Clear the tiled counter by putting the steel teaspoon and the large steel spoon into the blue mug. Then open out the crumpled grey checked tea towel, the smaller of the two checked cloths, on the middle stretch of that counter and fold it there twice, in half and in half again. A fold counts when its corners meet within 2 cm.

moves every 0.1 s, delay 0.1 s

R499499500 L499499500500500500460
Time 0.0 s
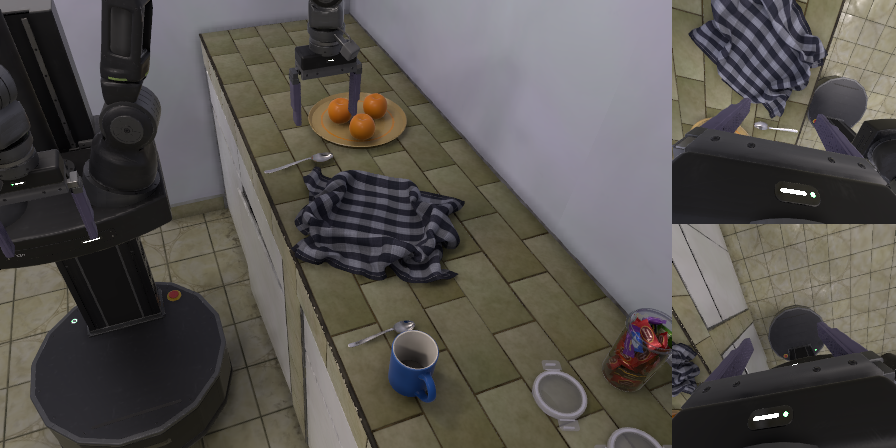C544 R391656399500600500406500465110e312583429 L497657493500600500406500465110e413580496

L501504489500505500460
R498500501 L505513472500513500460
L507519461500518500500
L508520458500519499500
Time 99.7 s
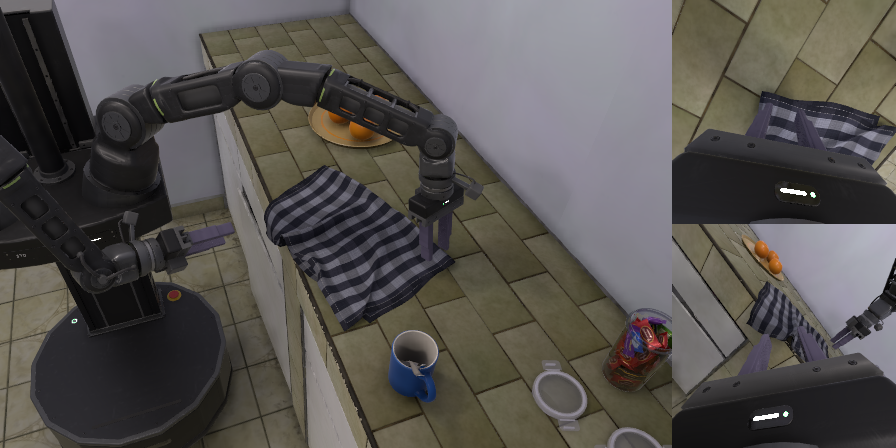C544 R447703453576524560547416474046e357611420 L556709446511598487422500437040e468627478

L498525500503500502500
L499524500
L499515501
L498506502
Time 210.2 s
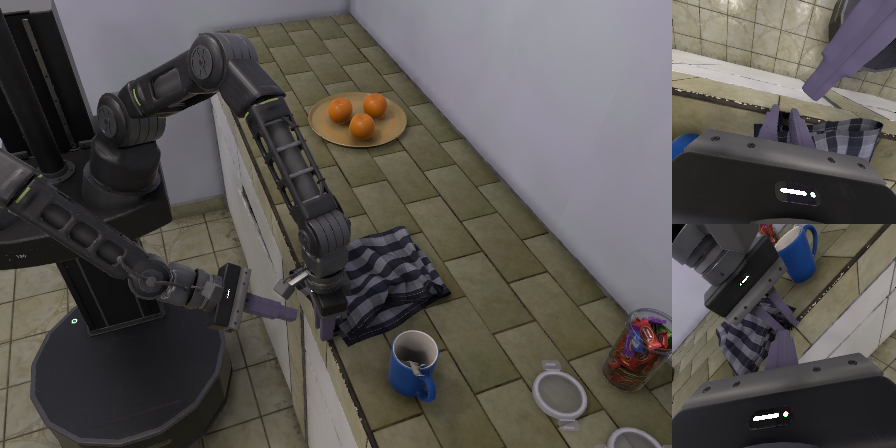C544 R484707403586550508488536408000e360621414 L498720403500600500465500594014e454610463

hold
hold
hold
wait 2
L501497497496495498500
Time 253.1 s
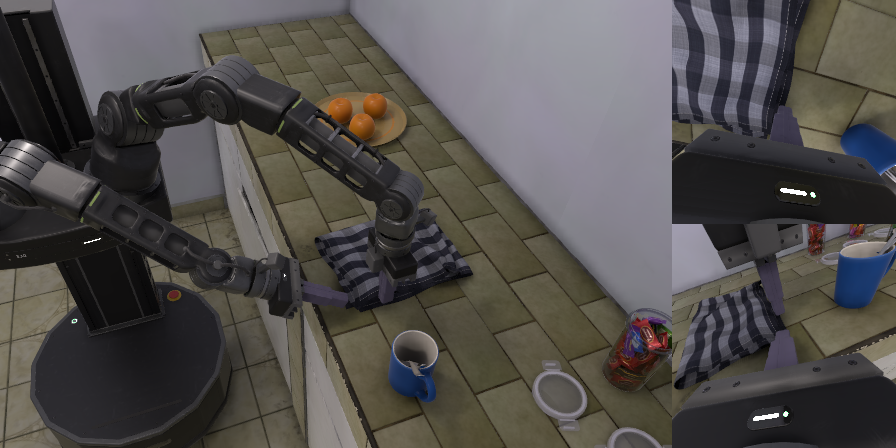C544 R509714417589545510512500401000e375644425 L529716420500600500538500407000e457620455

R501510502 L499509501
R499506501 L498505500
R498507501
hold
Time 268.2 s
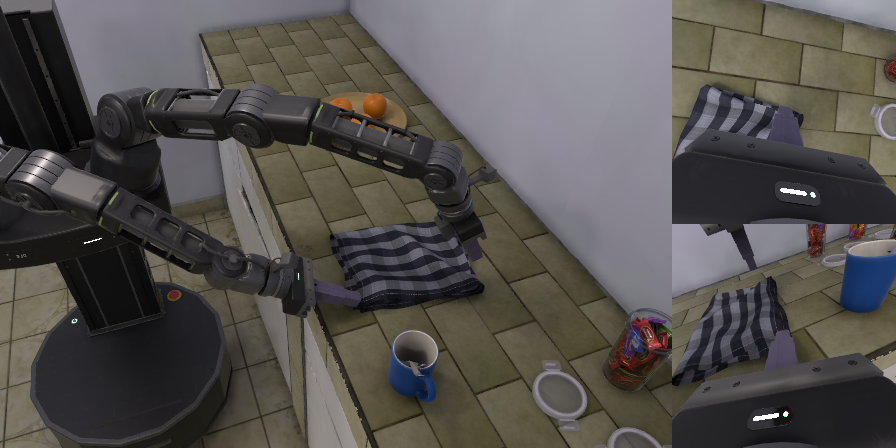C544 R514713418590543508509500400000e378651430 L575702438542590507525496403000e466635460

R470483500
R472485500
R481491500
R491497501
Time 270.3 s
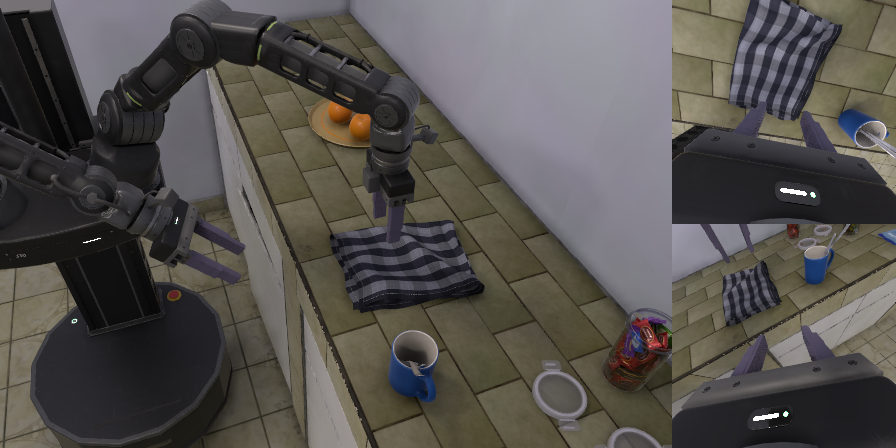C544 R459683414577564500501500400060e335596415 L526680435502600500531499405060e447600468

hold
hold
hold
hold
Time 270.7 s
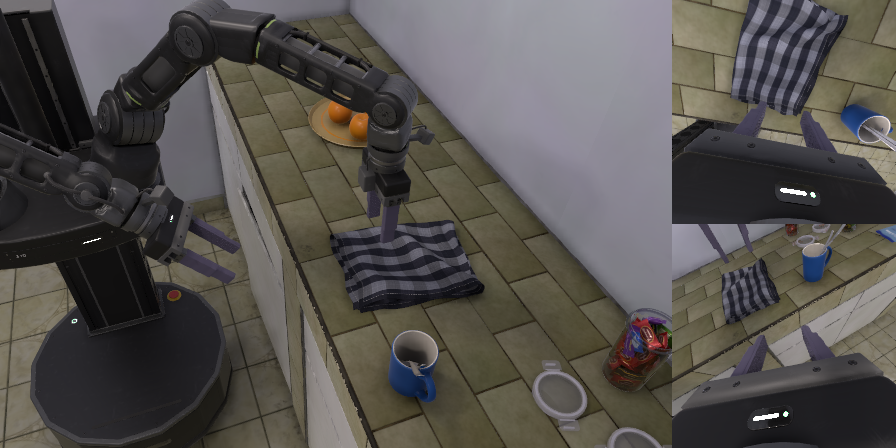C544 R458683414576565500501500400060e332596414 L524680435501600500531500405060e446599469

hold
hold
hold
hold
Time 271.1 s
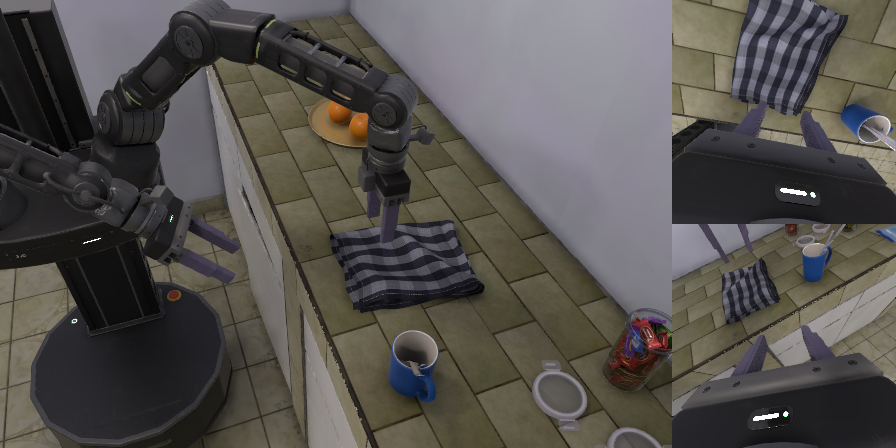C544 R458683414576565500501500400060e332596414 L524680435501600500531500405060e446600468

hold
hold
hold
hold
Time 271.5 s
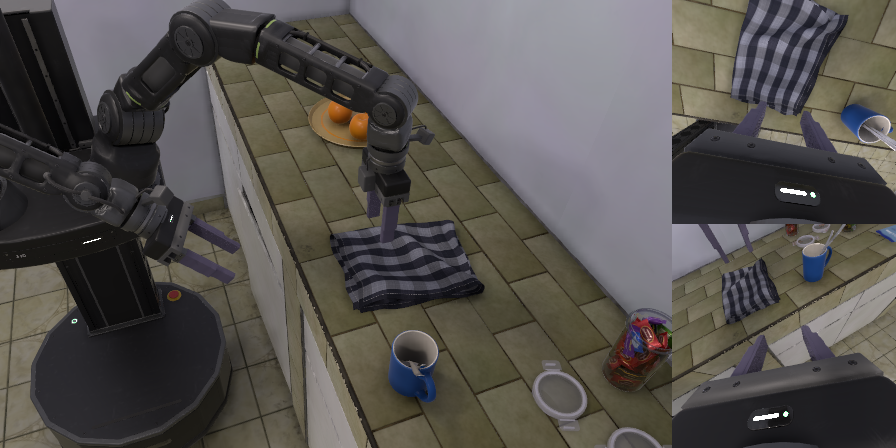C544 R458683414576565501501500400060e332596414 L524680435501600500531500405060e446600468

done
